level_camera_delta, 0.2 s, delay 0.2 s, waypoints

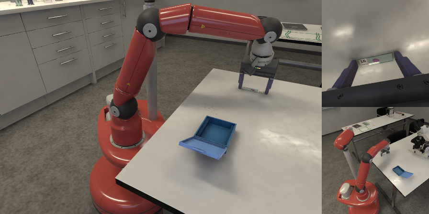R 346 354 691, 13 97 23, -88 0 48, 82. Camera 368, 0 54 84, 100 0 0

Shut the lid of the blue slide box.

R500501500500500500506
